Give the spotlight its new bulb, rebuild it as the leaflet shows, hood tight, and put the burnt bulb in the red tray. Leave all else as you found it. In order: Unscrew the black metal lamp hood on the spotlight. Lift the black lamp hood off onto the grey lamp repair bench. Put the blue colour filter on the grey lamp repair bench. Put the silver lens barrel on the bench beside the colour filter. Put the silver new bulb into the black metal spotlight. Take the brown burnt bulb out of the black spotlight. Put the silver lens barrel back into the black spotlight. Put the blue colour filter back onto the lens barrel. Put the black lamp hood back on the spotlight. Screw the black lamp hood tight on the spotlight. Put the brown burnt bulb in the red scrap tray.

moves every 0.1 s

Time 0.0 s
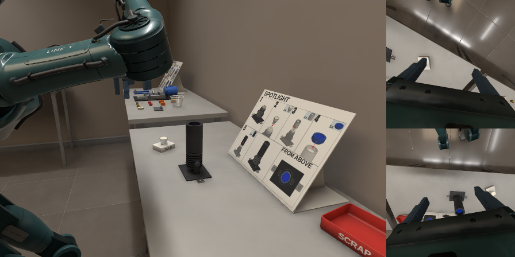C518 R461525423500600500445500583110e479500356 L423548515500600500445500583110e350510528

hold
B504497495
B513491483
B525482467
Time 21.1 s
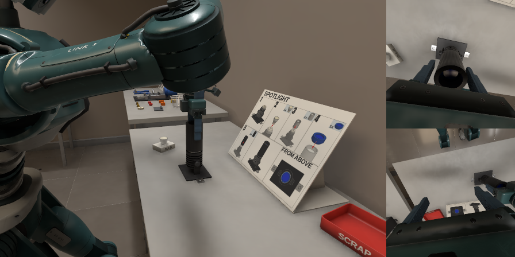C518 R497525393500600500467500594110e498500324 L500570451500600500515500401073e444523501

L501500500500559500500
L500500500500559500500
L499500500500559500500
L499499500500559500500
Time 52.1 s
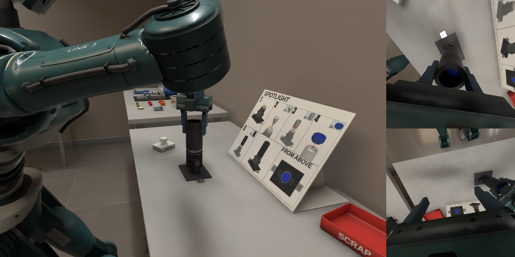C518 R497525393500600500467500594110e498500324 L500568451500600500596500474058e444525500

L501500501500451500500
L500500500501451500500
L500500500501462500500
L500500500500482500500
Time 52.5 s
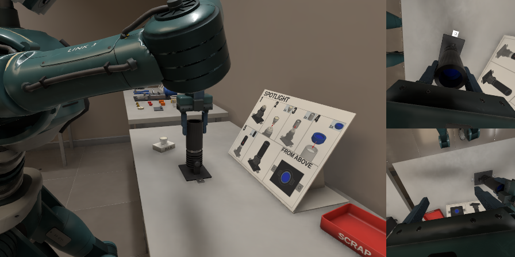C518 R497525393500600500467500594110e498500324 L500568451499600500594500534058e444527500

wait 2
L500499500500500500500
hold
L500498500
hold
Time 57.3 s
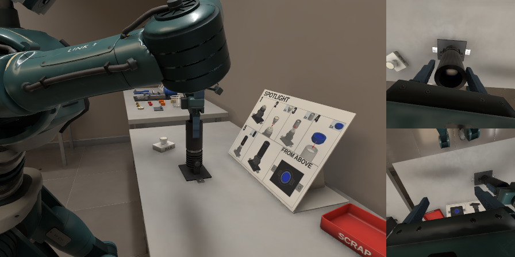C518 R497525393500600500467500594110e498500324 L500568451499600502501502400073e445523500

L500500500499559500500
L500499500499559500500
L500499500500559500500
L500500500500559500500
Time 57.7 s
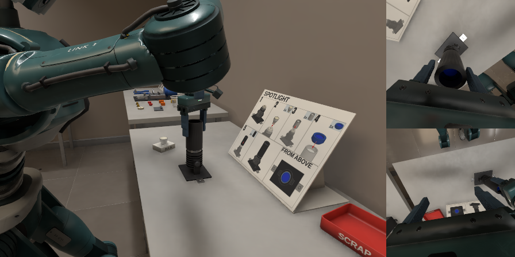C518 R497525393500600500467500594110e498500324 L500568451500600502423501437073e444522501

L500500500500548501500
L500500500500524500500
L501500500500506500500
hold
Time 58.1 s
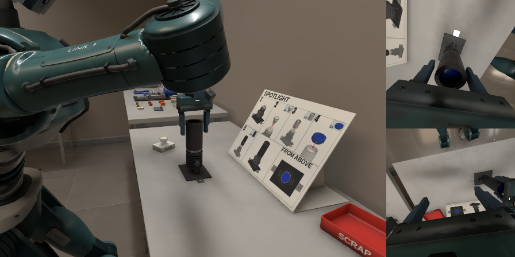C518 R497525393500600500467500594110e498500324 L500568451500600501406501465073e444521501

L500500500500500500500
hold
hold
L500500500500500500493
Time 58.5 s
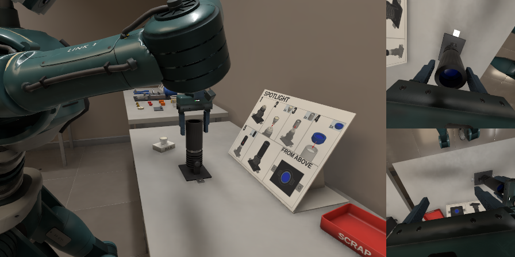C518 R497525393500600500467500594110e498500324 L500568451500600501406501465072e444521501

hold
L500500500500500500493
hold
L500500500500500500493
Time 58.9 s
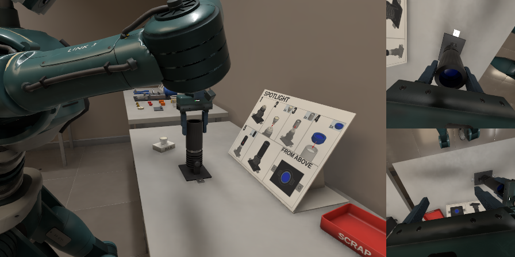C518 R497525393500600500467500594110e498500324 L500568451500600501406501465058e444521501

hold
L500500500500500500493
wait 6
L500500500500489500500
L500500500500467500500
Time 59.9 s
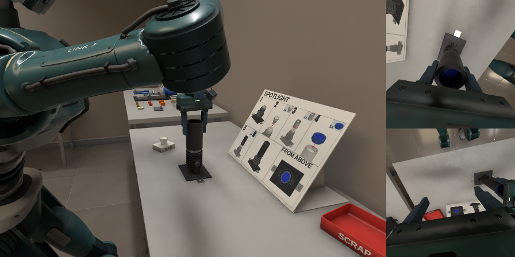C518 R497525393500600500467500594110e498500324 L500568451500600501412501453058e444521501

L500500500500451500500
L500500500500446500500
L500500500500445500500
L500500500501445499500
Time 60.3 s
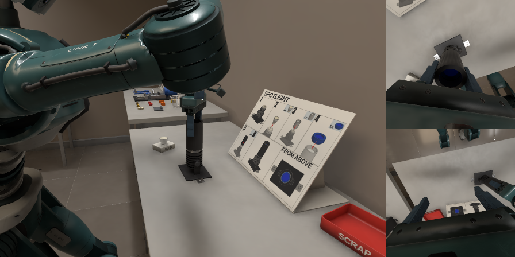C518 R497525393500600500467500594110e498500324 L500568451499600501474501403058e444522500

L499500500501445499500
L500500500500445500500
L500499500500445500500
L500499500500445500500
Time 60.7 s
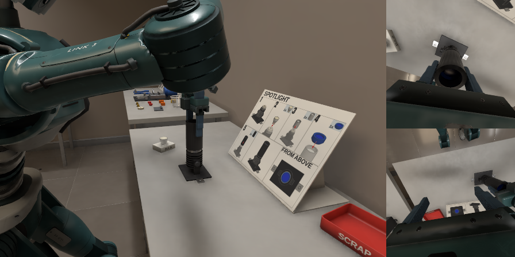C518 R497525393500600500467500594110e498500324 L500568451499600501554501416058e444524500

L500499500500445500500
L500500500501445500500
L500500500501445500500
L500499500500445500500
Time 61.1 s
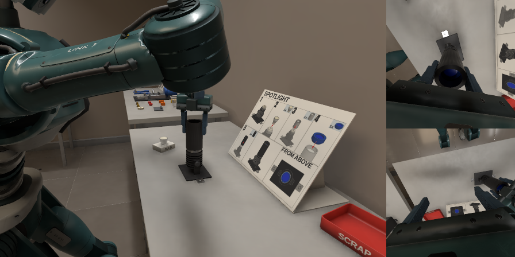C518 R497525393500600500467500594110e498500324 L500568451499600500599501484058e444525500

L500499500500444499500
L500500500501455500500
L500500500500477500500
L500500501500494500500
